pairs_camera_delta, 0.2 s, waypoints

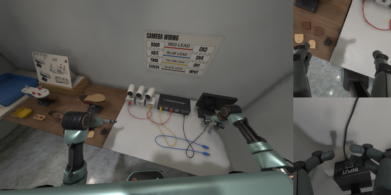R 488 212 745, 5 58 81, -86 -38 33, 27, tips 0 -23 129, 12 22 130, -12 21 130. L -270 152 597, -2 28 96, 100 -4 4, 126, tips 0 75 145, 12 -74 147, -12 -74 147. Base. Camera 786, 0 -66 -76

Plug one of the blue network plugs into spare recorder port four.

R: position x=-16 y=+25 z=-16 rotation rx=-1.1 ry=+12.3 rz=+11.9 grip=-1 thumb thumb_x=+0 thumb_y=+0 thumb_z=+0 index index_x=+0 index_y=+0 index_z=+0 middle middle_x=+0 middle_y=+0 middle_z=+0 | L: position x=+0 y=+0 z=+1 index index_x=+0 index_y=+0 index_z=+0 middle middle_x=+0 middle_y=+0 middle_z=+0 | base forward=+0 left=+0 turn_left=+0.0
